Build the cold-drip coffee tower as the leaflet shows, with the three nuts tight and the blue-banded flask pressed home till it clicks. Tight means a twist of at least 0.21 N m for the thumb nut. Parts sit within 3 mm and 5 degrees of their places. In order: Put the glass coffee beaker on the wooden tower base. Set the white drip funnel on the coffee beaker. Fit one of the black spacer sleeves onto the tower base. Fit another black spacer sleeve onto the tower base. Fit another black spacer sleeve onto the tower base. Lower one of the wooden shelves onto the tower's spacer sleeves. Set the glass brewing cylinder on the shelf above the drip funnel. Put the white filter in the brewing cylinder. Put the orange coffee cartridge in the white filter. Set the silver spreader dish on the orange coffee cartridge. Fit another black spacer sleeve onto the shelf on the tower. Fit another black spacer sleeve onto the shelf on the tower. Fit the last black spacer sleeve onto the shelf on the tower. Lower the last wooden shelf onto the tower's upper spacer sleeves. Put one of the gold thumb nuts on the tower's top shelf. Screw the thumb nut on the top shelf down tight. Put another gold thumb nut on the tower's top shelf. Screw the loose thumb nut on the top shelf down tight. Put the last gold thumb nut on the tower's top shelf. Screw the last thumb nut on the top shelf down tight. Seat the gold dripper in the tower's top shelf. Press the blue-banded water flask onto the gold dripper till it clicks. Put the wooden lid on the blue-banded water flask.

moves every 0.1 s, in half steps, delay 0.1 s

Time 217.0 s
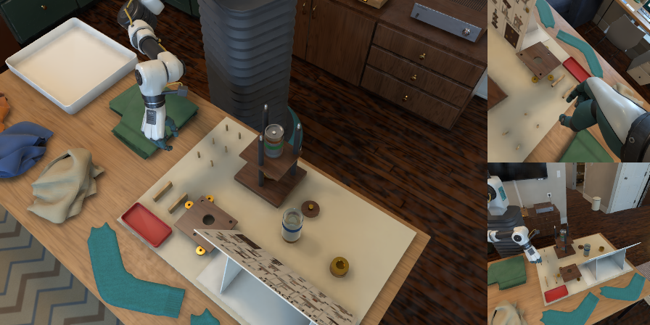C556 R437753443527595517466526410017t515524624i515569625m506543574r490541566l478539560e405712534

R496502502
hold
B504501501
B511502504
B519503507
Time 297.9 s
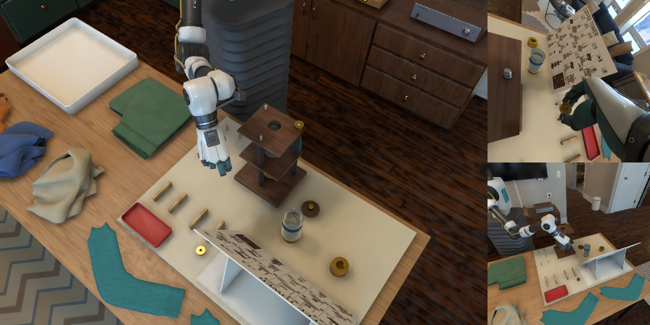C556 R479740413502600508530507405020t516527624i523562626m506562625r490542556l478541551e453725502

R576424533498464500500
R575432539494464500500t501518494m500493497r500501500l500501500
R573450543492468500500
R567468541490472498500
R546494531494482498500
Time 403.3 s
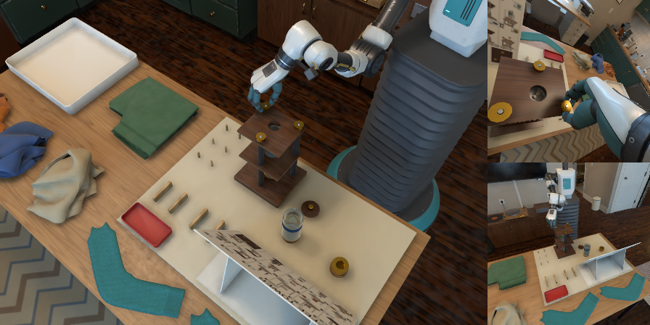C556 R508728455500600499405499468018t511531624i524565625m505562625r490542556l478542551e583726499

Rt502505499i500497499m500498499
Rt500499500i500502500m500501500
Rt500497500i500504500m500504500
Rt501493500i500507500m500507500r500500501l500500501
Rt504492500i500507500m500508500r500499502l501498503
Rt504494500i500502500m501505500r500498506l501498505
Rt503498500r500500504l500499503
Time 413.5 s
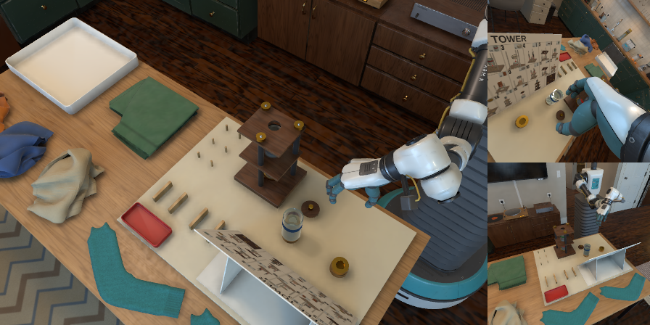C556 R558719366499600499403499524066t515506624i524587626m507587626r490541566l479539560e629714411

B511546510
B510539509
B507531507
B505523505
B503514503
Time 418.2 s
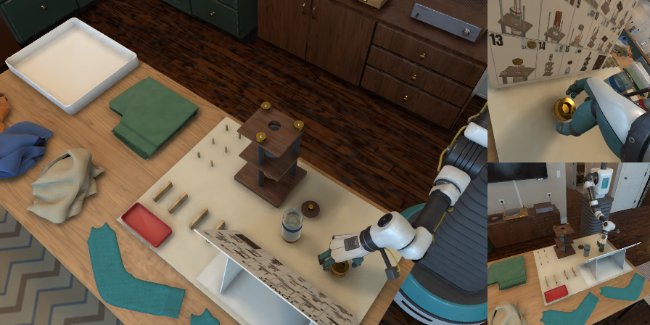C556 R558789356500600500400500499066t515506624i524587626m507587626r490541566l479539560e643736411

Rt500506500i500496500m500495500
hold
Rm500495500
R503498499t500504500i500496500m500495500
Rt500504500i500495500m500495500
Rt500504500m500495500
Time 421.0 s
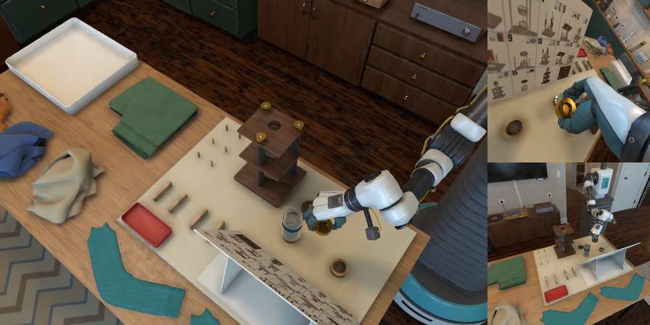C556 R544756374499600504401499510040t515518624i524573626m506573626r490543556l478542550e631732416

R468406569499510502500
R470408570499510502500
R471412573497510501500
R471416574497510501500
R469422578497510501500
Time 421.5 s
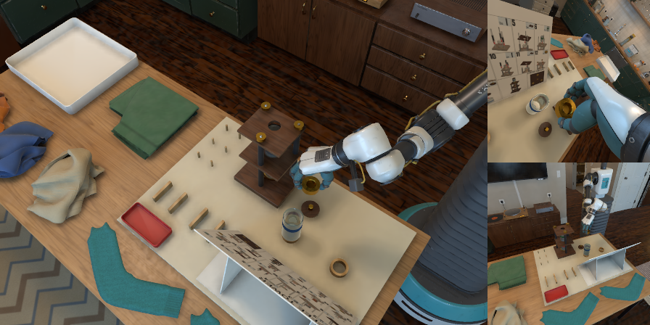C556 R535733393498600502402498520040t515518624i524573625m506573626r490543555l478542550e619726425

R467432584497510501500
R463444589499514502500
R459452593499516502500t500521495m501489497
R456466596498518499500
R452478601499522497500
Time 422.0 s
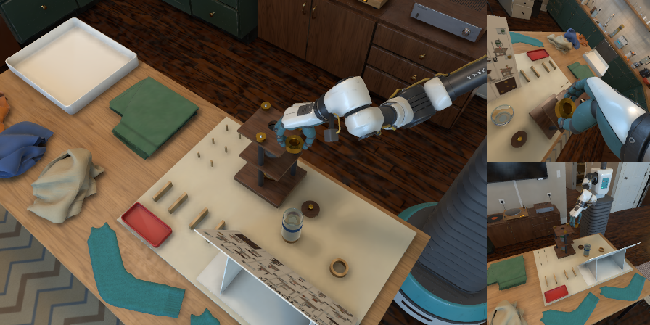C556 R524719416497600500405497531040t515518624i524573625m506573626r490543555l478542550e608717440

R455492598499524497500
R462500590501524498500
R477512564501516498500
R492520531500508500500
R500514511
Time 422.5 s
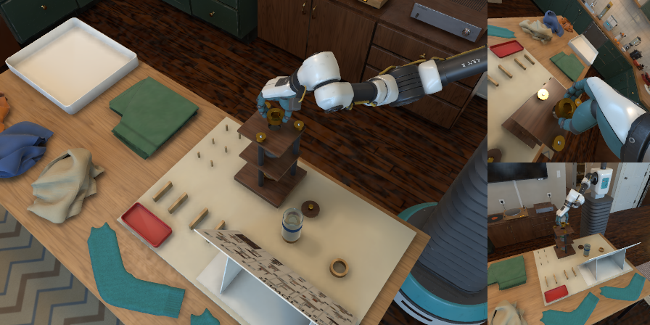C556 R514720438501600500412501548040t514518624i524573625m507573626r490543555l478542550e602709451

Rt503521496
hold
R504496500
hold
hold
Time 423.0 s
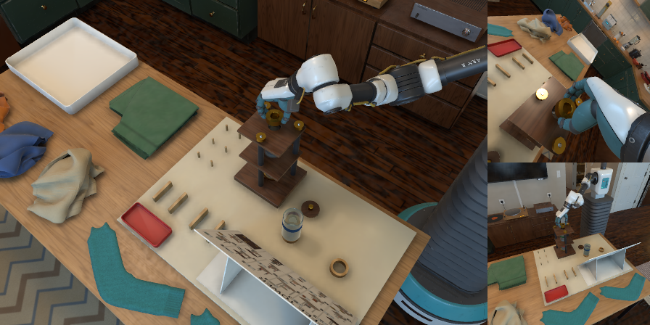C556 R513721438500600500412500548040t515518624i524573625m507573626r490543555l478542550e603710453

hold
R506496500
hold
R504494501
hold
hold
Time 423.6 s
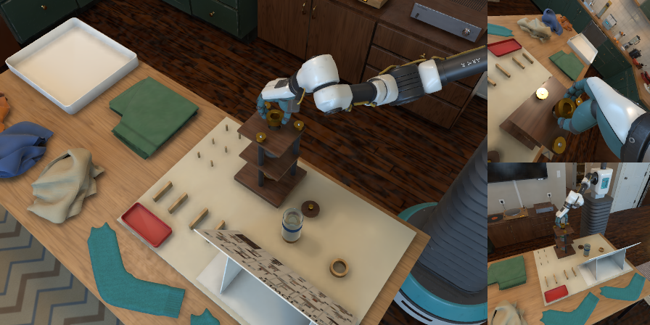C556 R513722438500600500412500548040t515518624i524573625m507573626r490543555l478542550e603710453

R504496500
R503498499504500500500
R503502499
R503504497
R504508500
R504508501
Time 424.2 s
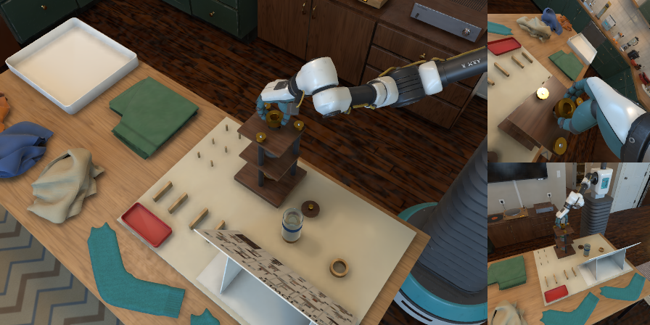C556 R513723438500600502412499548040t515518624i524573625m507573626r490543555l478542550e603710452

R504506501
R504506501
R504506500
R504506500
R506508500
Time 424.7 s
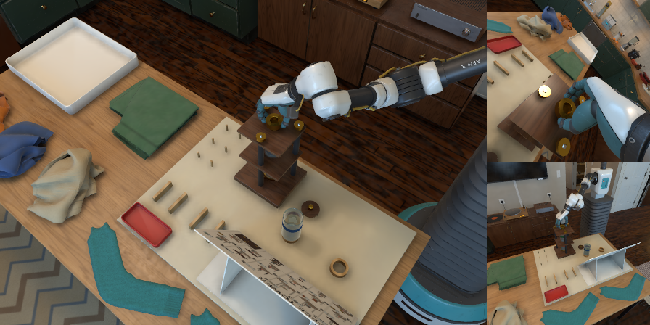C556 R513726438500600502412499548040t515518624i524573625m507573626r490543555l478542550e604712453

R506508502
hold
hold
R503498499
R501496498
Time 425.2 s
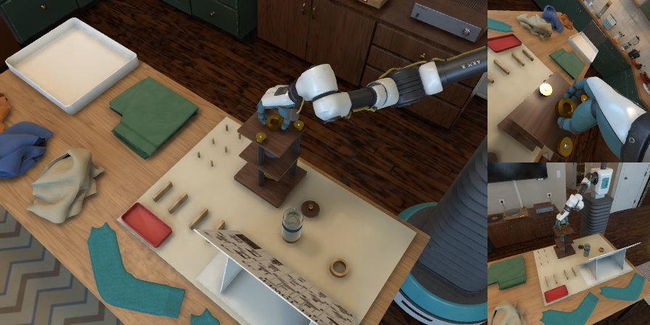C556 R514728438500600502412499548040t516518624i524573625m507573626r490543555l478542550e604713454

hold
R503496499
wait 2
R504498500t500511498i499495499m500495498
Rt501500500i500499500m500499500
Rt500498500i500502500m500502500
Rt500496500i500504500m500504500
Rt500491500i500510500m500511500r500499502l500499501
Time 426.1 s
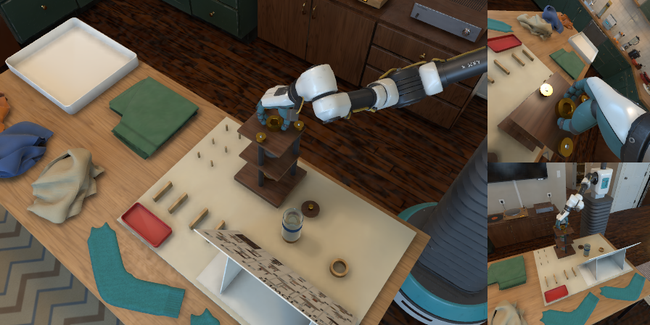C556 R513728438500600502412499548043t516516624i525574625m506574626r490543555l478542550e604712453

Ri499510500r500498506l501498505
Rt500497500i499506500m500506500r500499505l500499504
Rr500499506l501499505
R503480499m500499500r500500502
R503456497t499501500r500500502
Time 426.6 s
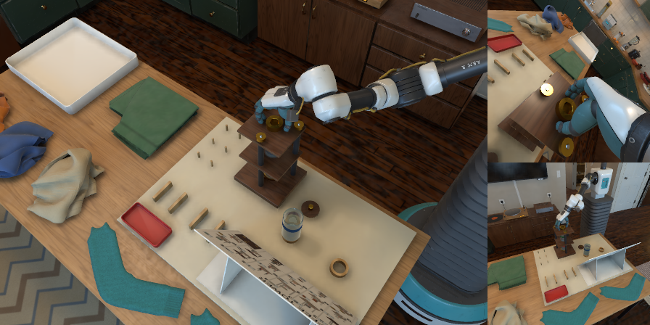C556 R513728438500600502412499548060t516509624i524584625m506584626r490541561l478540555e604713453

R507448483499498502500t499499500i500501500m500501500r500500502l500500502
R511460461499492504500
R516480433499486504500t500497500i500503500m500503499r500500502l500500502
R520492407499480504500
R522506395499474504500t500495500i500504500m500504500r500499501
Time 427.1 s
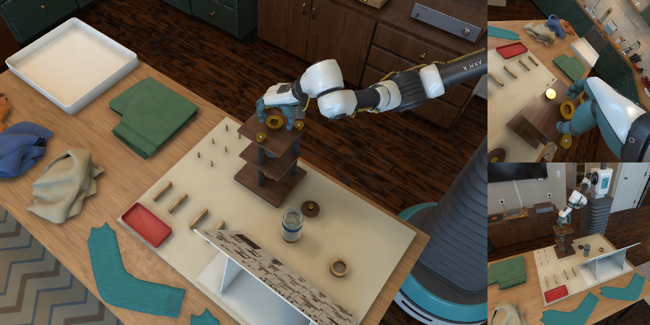C556 R515720430498600501410498543061t515509624i524585625m507585626r490541565l478540558e603711446

R522524395499472504500i500503500l501500501
R521542403497472501500t500495500i500505500m500505500
R522554412497472501500i500503500
R521566420498472499500i500503500m500503500
R520578428498474499500
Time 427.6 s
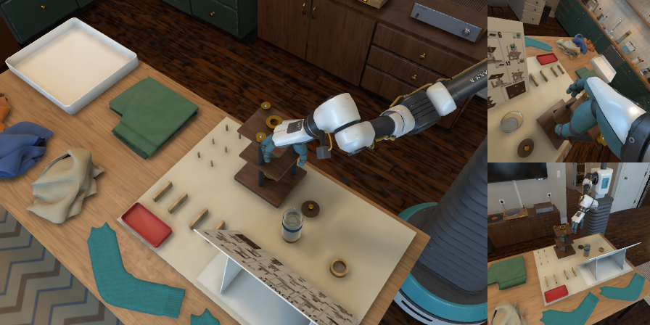C556 R519728403496600499402497520074t515503624i524591625m507591625r490540566l479539560e609717433

R520586433499478497500t500499500
R522588440499482497500
R521584448501486498500
R517576462503490499500
R512550475503494499500
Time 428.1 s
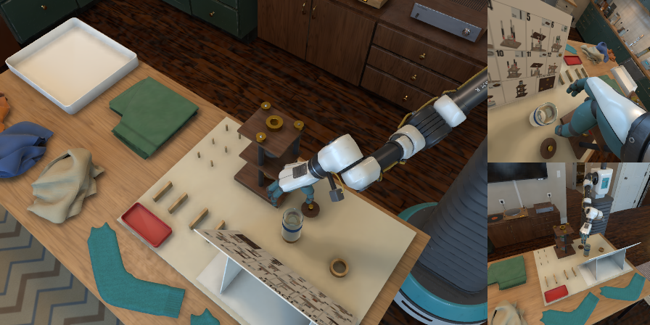C556 R524751386499600499400499501076t515501624i524592625m507592625r490540566l479539560e617724426

R508520490
R505500498
hold
hold
hold
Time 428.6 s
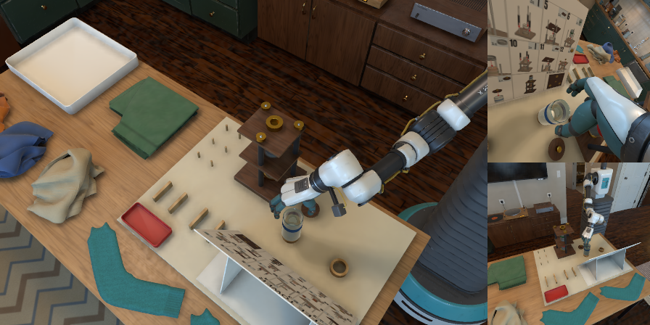C556 R525758383500600500400500498076t515501624i524592625m507592625r490540566l479539560e619725424

R504516501
R503536503
R503548503
R504540501
R504524500
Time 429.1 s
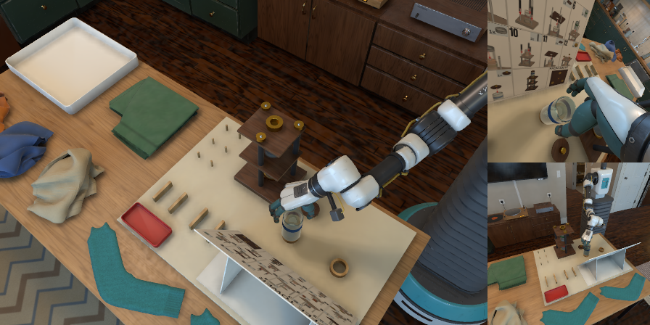C556 R525766383500600500400500498076t515501624i524592625m507592625r490540566l479539560e620726424

hold
hold
Rt500505500i500495500m500495500
hold
Rm500495500
Rt500504500i500495500m500495500
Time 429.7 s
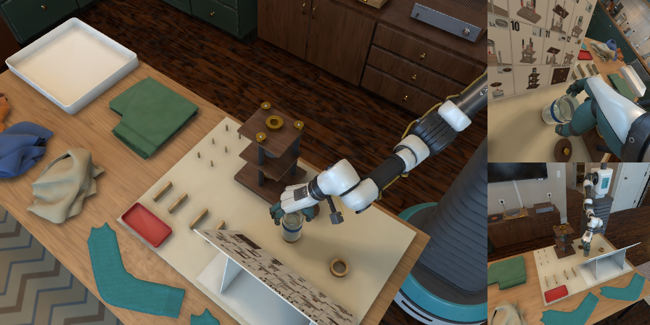C556 R526769383500600500400500498069t515504624i524589625m507589625r490540566l479539560e620727424

Rt500504500i500495500m500495500
Rt500504500i500495500m500495500
Rt500504500i500495500m500495500
Rt500504500i500495500m500495500
Rt500504500i500495500m500495500
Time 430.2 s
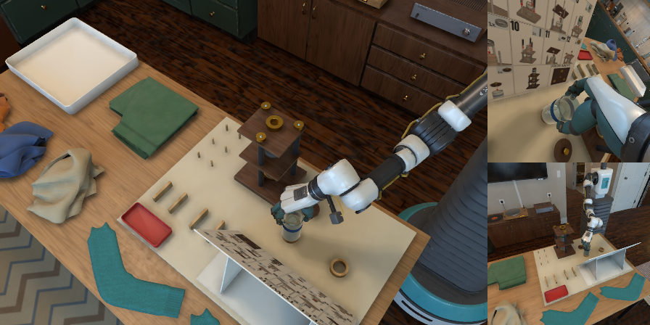C556 R526769383500600500400500498056t515510624i524581625m506581626r490540566l479539560e620727424

Rt500499500i500495500m500499500
Rt500505500i500498500m500497499
Rt501518498i499493499m500492498r500501498l500500498
Rt502531495i499488498m499487497r500500497
Rt503533493i499485497m499485496l501500497
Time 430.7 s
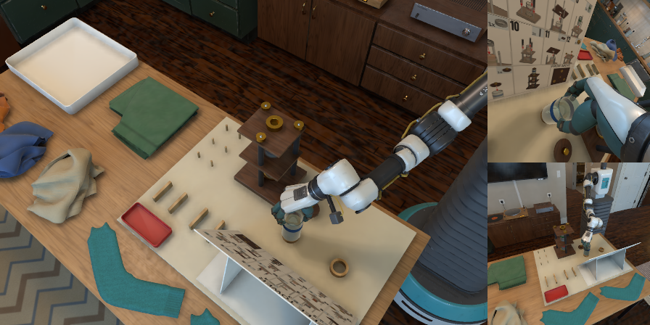C556 R526769383500600500400500498051t515512624i524578626m506579625r490540565l479539559e620727424

Rt503533492i498483496m499483495r500500497
Ri498482496r500500497l501501498
Rl500500498
Rr500500497l500500498
hold
R502494501r500501497l500501498
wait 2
R503464503t502533492r500501498l500501498
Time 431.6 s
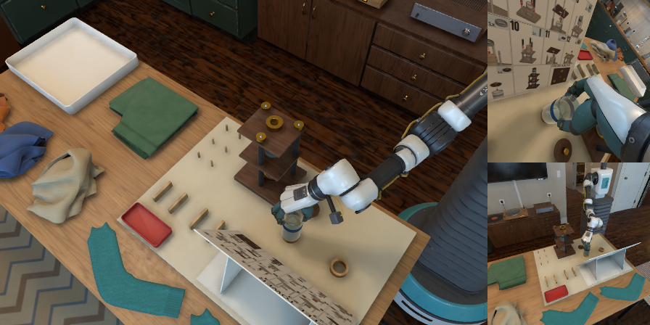C556 R526769383500600500400500498049t515513624i524578625m505578625r490541558l478541553e620727424

R502432505500502500500
R497406507502506501500
R494398510503510499500i498482497m501486496r500502499
R494394515503512499500
R498392521503512499500
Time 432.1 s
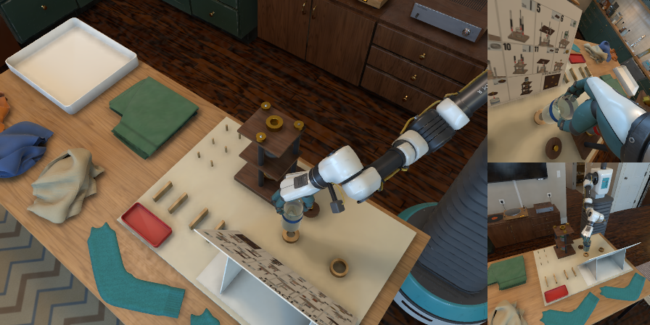C556 R524752385500600501400500503048t514514624i524578625m505576625r490542556l478542551e617723423

R502394527501512498500
R505394530501512498500
R506396535501510498500
R506398539500510500500
R507400543498508499500
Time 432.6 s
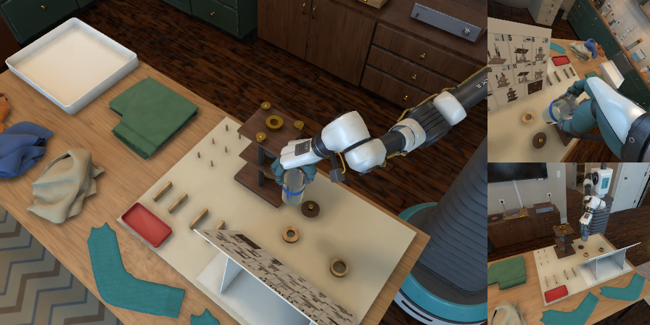C556 R524725392501600501401501513048t514514624i524578625m506577625r490543556l478542551e611714422

R506404550498506499500
R501410558498504499500
R496420569497504501500
R489434582499502502500
R484450590501498503500
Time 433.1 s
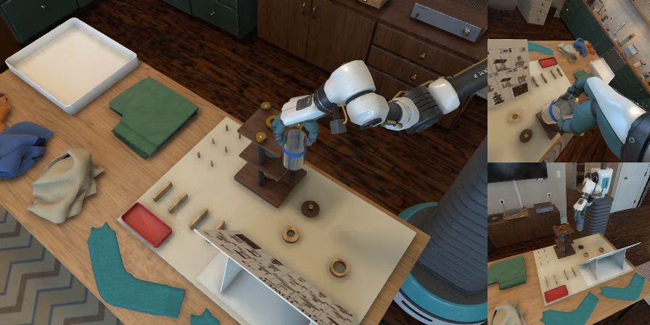C556 R524702406501600499402501519048t514514624i524578625m506577625r490543556l478542551e604704428

R475466596502496501500
R470476598502496501500
R469486591
R474494578499498502500
R484506552499498502500
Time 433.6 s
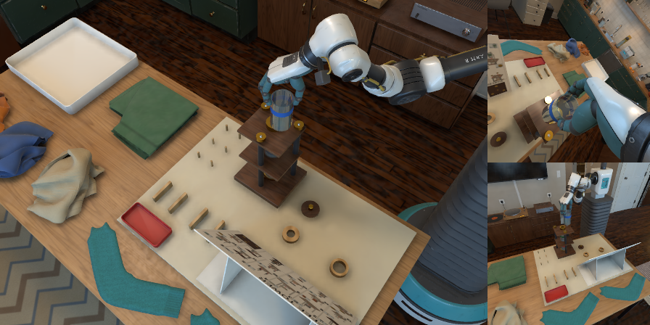C556 R516695431501600500401501516048t514514624i524578625m506577625r490543556l478542551e598698446

R493514528
R502512507
hold
hold
hold
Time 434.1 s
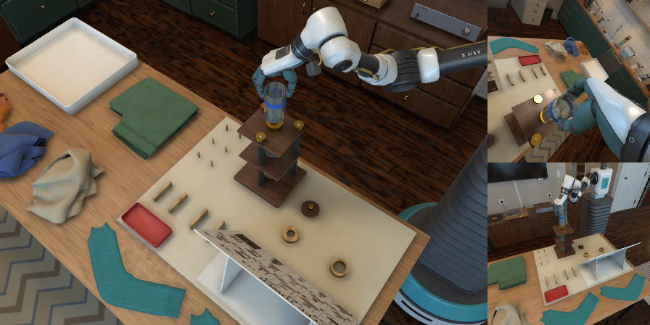C556 R513698438500600500401500516048t514514624i524578625m506577625r490543556l478542551e598699455

hold
hold
R504496501t504532492m500486497
hold
hold
hold
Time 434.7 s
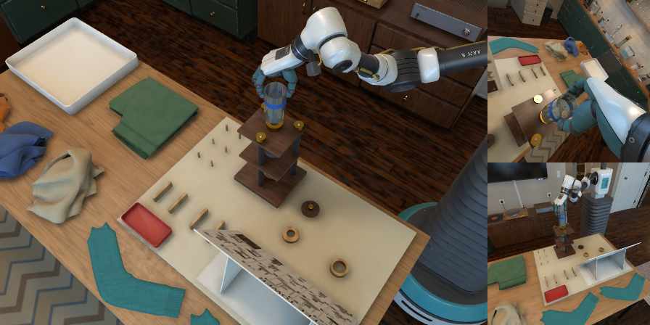C556 R513698438500600500401500516048t515514624i524578625m506577625r490543556l478542551e598699455

R506496502498500499500
R507498505496500500500
R506502507496500500500
R505504504
R504506500
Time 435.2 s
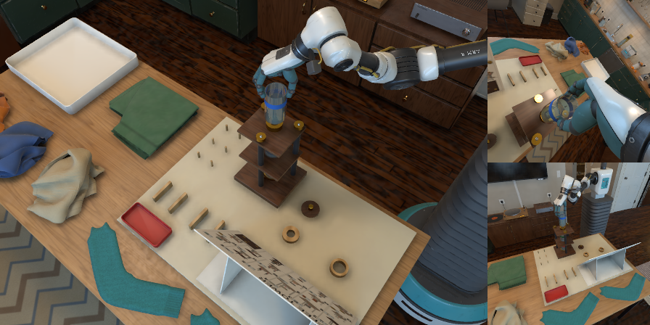C556 R514699439500600498401500516048t515514624i524578626m506577625r490543556l478542551e598699458

R504506500
R504506500
R504508500
R504506500
R506506500
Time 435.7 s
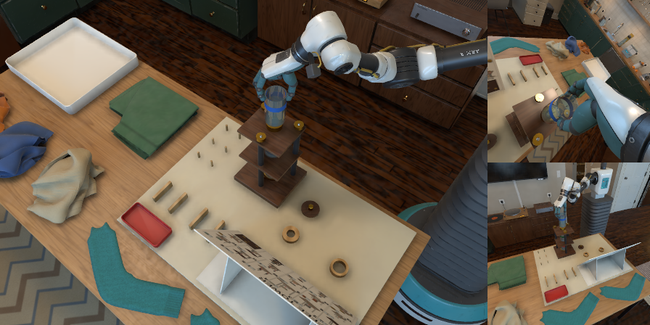C556 R514702439500600498401500516048t515514624i524578626m506577625r490543556l478542551e599700460

R506506500
R504510500
R503514499i497480496
R503518499
R503496499501500498500
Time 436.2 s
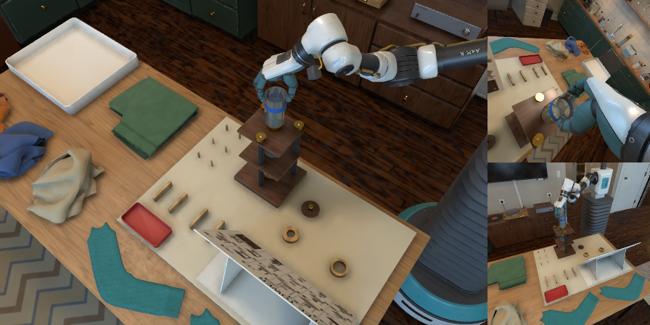C556 R514703439499600497401499516048t515514624i524579625m506577625r490543556l478542551e600701462

hold
hold
hold
hold
hold
Rt501518497i499489498m500492498
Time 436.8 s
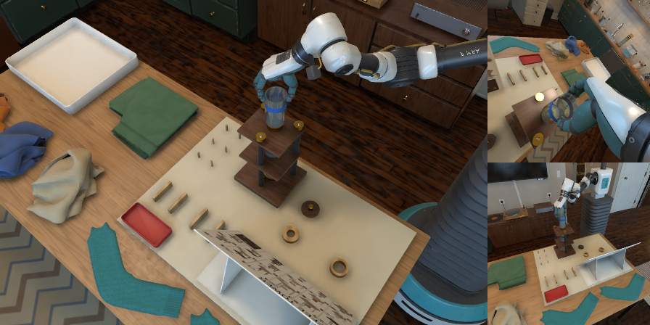C556 R514703439500600498401500516049t515513624i524578625m506576625r490543556l478542551e599701461

Rt500502500i500499500m500499500
Rt500498500i500502500m500502500
Rt500497500i500504500m500504500
Rt500492500i500509500m500510500r500499502l500499501
Rt500489500i500512500m500513500r500498504l501498503
R504496500t500493500i500507500m501509500r500499503l501498505
R504496500t500498500r500499506
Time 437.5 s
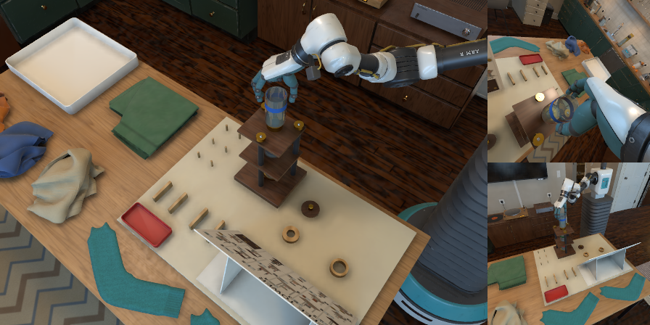C556 R514703439500600498401500516071t515503624i524589626m506588626r490541558l478540553e599701461

R504482500t500502500i500499500
R506452500m500499500l500500502
R506428500r500500502
R504418500r500500502l500500502
R504426495t500501500i500499500
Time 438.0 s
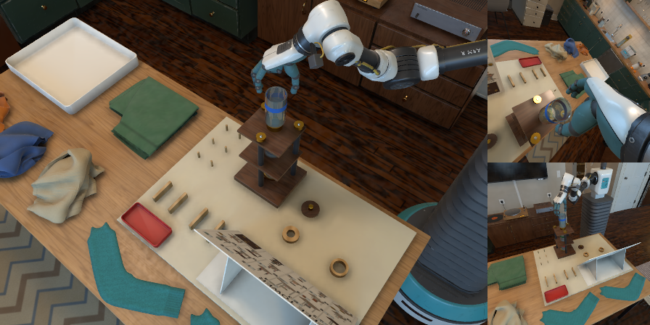C556 R514693439500600497401500516071t515504624i524590626m506589625r490541564l479539557e598697456

R508444490502498501500r500500502l500500502
R513474477503494503500t500503500m500499500r500499501
R521508459504490506500t500512500i500495500m500494499r500500499l501500500
R532540442506488507500t500505500m500495500r499500500l501500500
R542562433509486506500m500496500
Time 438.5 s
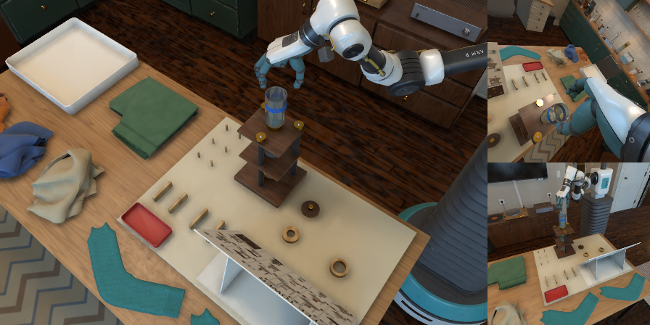C556 R517686432497600500401497511061t515510624i524586626m506586625r490541565l479539559e596693447

R547572435507486505500t500505500i500497500m500496500
R550578438503486503500t500502500i500497500r500500501
R551584447502488501500t500504500i500495500m500495500
R548590454501490498500t500502500i500495500m500496500
R544594459500492496500t500504500i500495500m500495500
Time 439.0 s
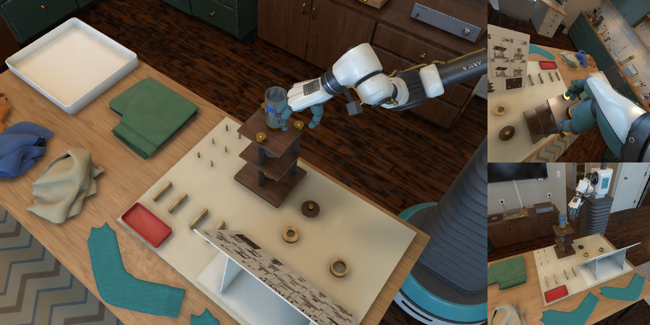C556 R529708416493600504400494499051t515514624i524580626m506580625r490540566l479539559e604712450

R541600467498496495500t500504500i500495500m500496500
R538604474498498495500t500507499r500500499
R533604481496500494500t500502500i500496500m500497500r500499500
R526602484496502494500t500505499i500496499m500497499r500500499
R520606488496504494500t501513497i499492498m500492498r500500497l500500498
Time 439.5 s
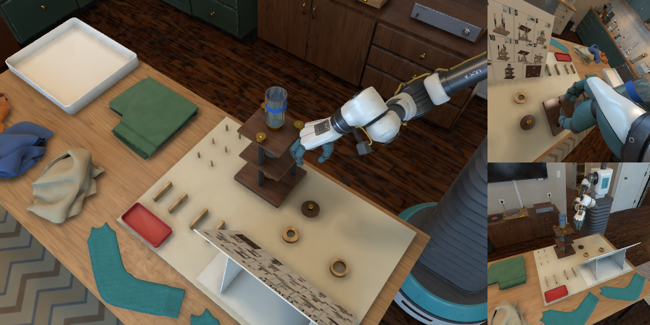C556 R538735409498600502400498496039t515520624i524574626m506574625r490540566l479539559e614727455

R514608491497504497500t500502500i500498500m500499500r500501500l500500501
R510606491496504499500t501508499i500495500m500496500r500500499l500500499
R507610492498504499500t499493502i501503501m500503501r500500502l500500501
R507612492m500502501
R508604490
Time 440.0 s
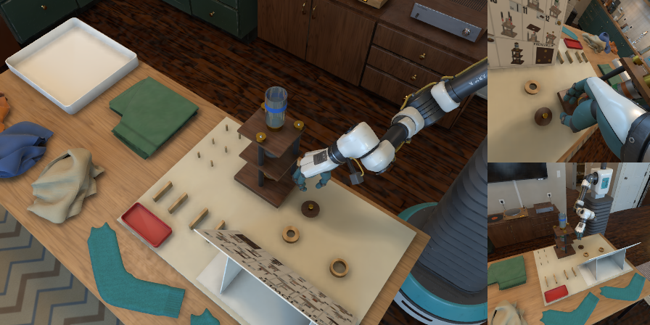C556 R540765406501600500400501500029t515526624i524569625m506571625r490540565l479539559e625737455

R508586490499498502500i500502500
R508558490501496503500
R506528496
R503504499
hold
